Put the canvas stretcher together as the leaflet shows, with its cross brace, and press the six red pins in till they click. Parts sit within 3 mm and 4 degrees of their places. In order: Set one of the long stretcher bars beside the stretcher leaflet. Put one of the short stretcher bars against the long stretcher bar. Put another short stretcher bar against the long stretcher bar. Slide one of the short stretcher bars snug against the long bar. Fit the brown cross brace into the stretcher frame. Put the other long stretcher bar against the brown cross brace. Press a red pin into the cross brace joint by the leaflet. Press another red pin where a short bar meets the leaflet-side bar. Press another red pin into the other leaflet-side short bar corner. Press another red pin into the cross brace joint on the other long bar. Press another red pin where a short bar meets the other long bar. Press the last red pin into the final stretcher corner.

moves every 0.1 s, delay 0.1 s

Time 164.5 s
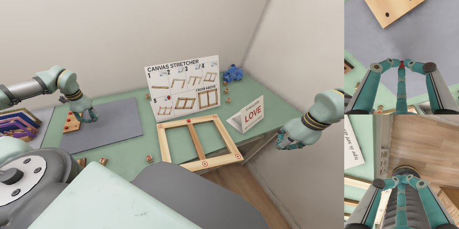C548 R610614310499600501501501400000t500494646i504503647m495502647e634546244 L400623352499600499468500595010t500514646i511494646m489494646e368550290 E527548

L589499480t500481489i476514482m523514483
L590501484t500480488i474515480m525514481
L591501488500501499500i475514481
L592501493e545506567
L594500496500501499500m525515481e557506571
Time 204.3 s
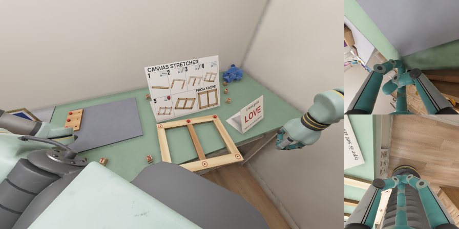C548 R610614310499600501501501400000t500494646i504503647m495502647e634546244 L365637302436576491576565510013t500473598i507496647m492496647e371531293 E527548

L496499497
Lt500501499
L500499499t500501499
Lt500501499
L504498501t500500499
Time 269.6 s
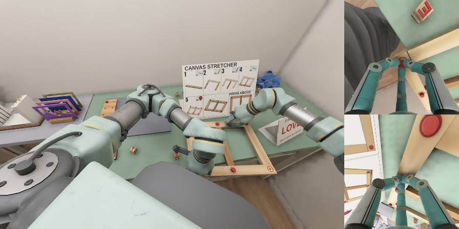C548 R577633355469592524480518404000t500494646i504503646m494502647e612569273 L524630291500600499491501600010t500513646i512493646m490494646e476579343 E527548

hold
hold
hold
L499500501
L499500502
hold
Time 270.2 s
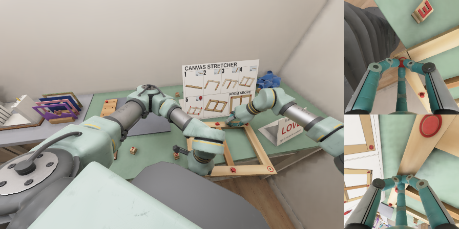C548 R577633355469592524480518404000t500494646i504503646m494502647e612569273 L524630291500600499491501600010t500513646i512493646m489494646e476579343 E527548

L499500503
L500500504
L500501504
hold
hold
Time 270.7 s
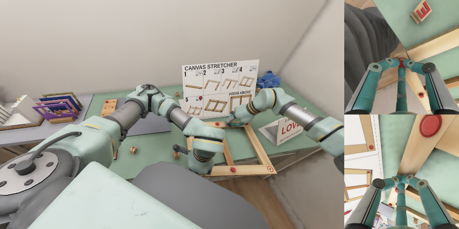C548 R577633355469592524480519404000t500494646i504503646m494502647e612569274 L524630292500600499491501600010t500513646i512493646m489494646e475579343 E527548

L499501501
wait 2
Lt501482490i477515483m522511486
L499501502t501478487i474517479m526513482
L499502502t501478486i473517478m526513481
L499503502t501478487
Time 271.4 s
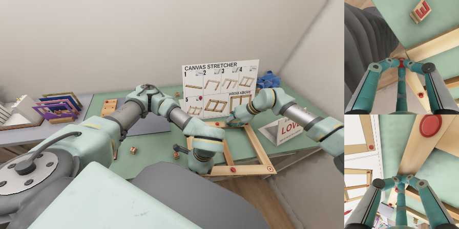C548 R577633355469592524480519404000t500494646i504503646m494502647e612569274 L524630293500600499492501600009t500512646i511493646m489494646e475579343 E527548

L499505502t501479487i473518478m526514481
L499506502
L499508502
L499509502
L499511502
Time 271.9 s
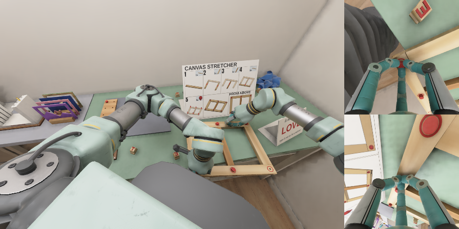C548 R577633355470592524480519404000t500494646i504503646m494502647e612570274 L524631293500600499492501600009t500512646i511493645m489495646e475580343 E527548

L498512501
L498513501t500478487i474516481m527515479
hold
L498510502
L498508501
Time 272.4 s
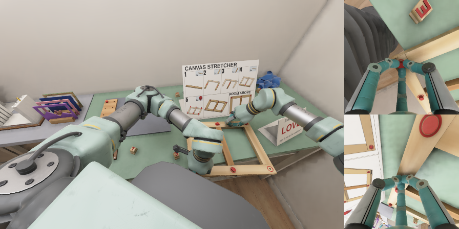C548 R577633355470592524480519404000t500494646i504503646m494502647e612570274 L525632293501600499492501600009t500512645i511492645m489495646e474580343 E527548

L498506501
L498504501
L498502501
L498499501
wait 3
L499499500
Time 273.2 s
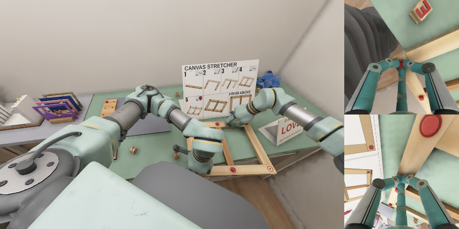C548 R577633355469592524480518404000t500494646i504503646m494502647e612569274 L524632293500600499492501600009t500512646i511492645m489495646e474580343 E527548

hold
hold
hold
Lt500484491i481512488m520510487
Lt500495498i494504497m506503497
Lt500501500i501500500m499500500
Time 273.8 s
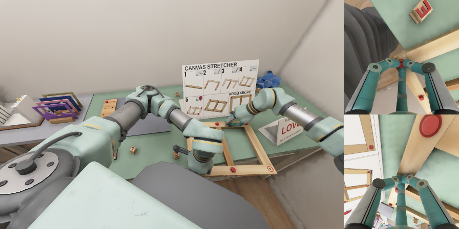C548 R577633355469592524480518404000t500494646i504503646m494502647e612569274 L524632293500600499491501600009t500512646i511492645m489495646e474580343 E527548

Lt500502500i502499500m498499500
Lt500503500i503499500m498499500
Lt500505500i504498500m496498500
Lt500509500i509496501m492494500
Li506497501m493495500
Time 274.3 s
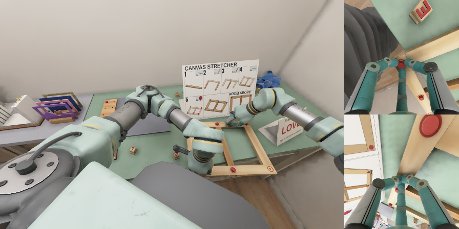C548 R577633355469592524480518404000t500494646i504503646m494502647e612569274 L524632293500600499491501600018t500517646i515490646m485493646e475580343 E527548

Lt500508500
Lt500505500m498498500
L499497500i501500500
L499487501t500499500i502500500
R498505499 L497476504
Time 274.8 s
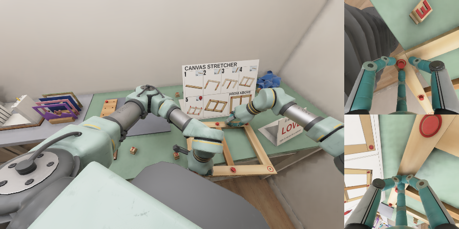C548 R577633355469592524480518404000t500494646i504503646m494502647e612569273 L524632293500600499491501600033t500526646i520488646m479488646e475580343 E527548

R497494498 L490473516i501500500
R498479496 L481477529
R504462489498500498500 L476485539
R512450479497500495500 L474491544500499500500
R523455463494500492500 L471495548
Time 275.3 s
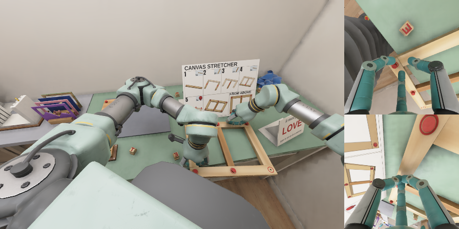C548 R577627352470593523480517404000t500494646i504503647m494502647e613566272 L519624300500600499491501600032t500524646i521488646m479488646e467573345 E527548

R531467450492500489500 L466498553
R538480440490500488500 L458499559
R541488436489500487500 L450499563500499500500
R543493434488500486500 L442500562
R542494436488500486500 L437500559
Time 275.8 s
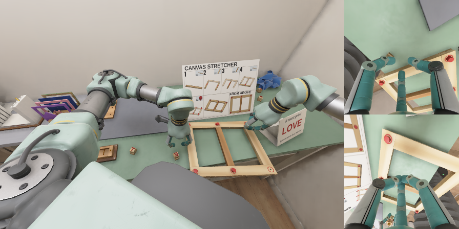C548 R590616333485598513482510402000t500494646i504503647m494502647e624553262 L504623323500600498490502600032t500524646i521488646m479488646e441567347 E527548

R537495443489500488500 L432501554501499500500
R530496454491500491500 L430500551
R520498470494500494500 L427500547
L425500545500499500500
L425499545
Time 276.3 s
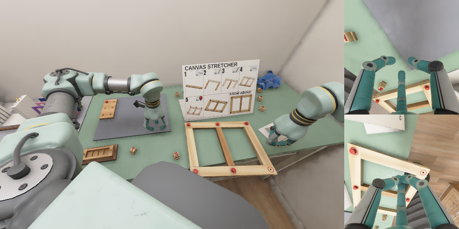C548 R603615314498600501482501402000t500494646i504503647m494502647e631546250 L478624344500600499489501599032t500524646i521488646m479488646e410562338 E527548

L426498546500498500500
L427496546
L428495545
L428497545501499501500
L429499545
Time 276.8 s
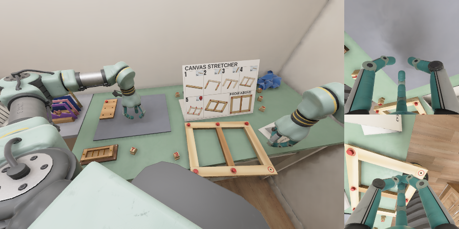C548 R604615313499600500482500402000t500494646i504503647m494502647e632546249 L450623363501600498487502599032t500524646i521488646m479488646e391557325 E527548

L429501546501499501500
L430501548
L431500548
L432499546501499501500
L438499540
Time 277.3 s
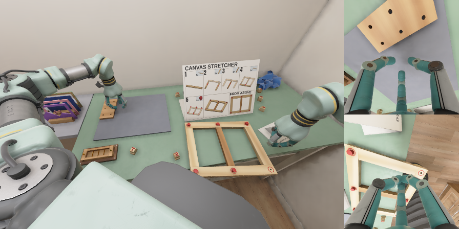C548 R604615313499600500482500402000t500494646i504503647m494502647e632546249 L422624382500600498486502599032t500524646i521488646m479488646e387556321 E527548

L445500535
L451502531
L456505527501499500500
L466511522
L476514515
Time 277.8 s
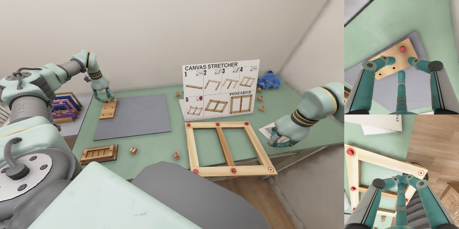C548 R604615313499600500482500402000t500494646i504503647m494502647e632546249 L401625396501600498485502599032t500524646i521488646m479488646e392557326 E527548

L487512508
hold
L498501500
L500499498500500501500
hold
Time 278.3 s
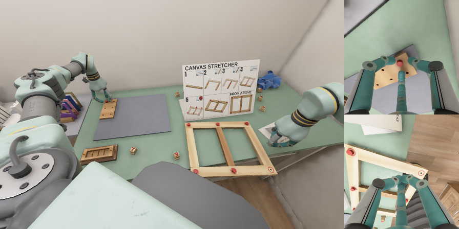C548 R604615313499600500482500402000t500494646i504503647m494502647e632546249 L396629399501600499485501599032t500524646i521488646m479488646e397559329 E527548

hold
hold
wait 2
L502497497
hold
hold
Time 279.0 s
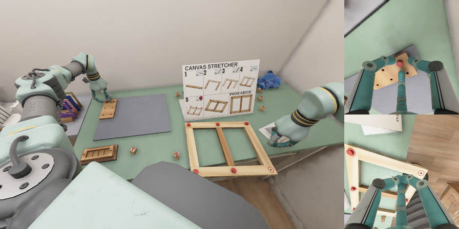C548 R604615313499600500482500402000t500494646i504503647m494502647e632546249 L396629399500600499485501599032t500524646i521488646m479488646e397559329 E527548

L501497497
hold
hold
hold
L501502497
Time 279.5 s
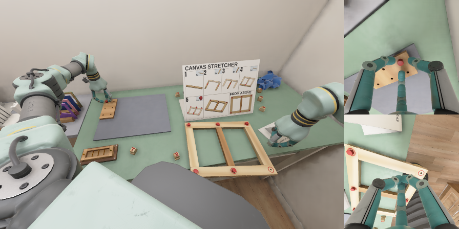C548 R604615313499600500482500402000t500494646i504503647m494502647e632546249 L396629399500600499485501599032t500524646i521488646m479488646e397559329 E527548

L501505495501500500500
L501507495
L501506495
L501503497
hold
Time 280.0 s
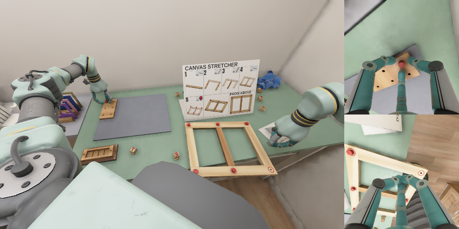C548 R604615313499600500482500402000t500494646i504503647m494502647e632546249 L396631398500600499485501599032t500524646i521488646m479488646e396560328 E527548

L501500498i499500500m501500500
Lt500495499i494503498m506503498
Lt500491497i488506495m512506495
Lt500489496i486508494m513508494
Lt500490496i488507494m512507494
Lt500493497i491505496m509505496
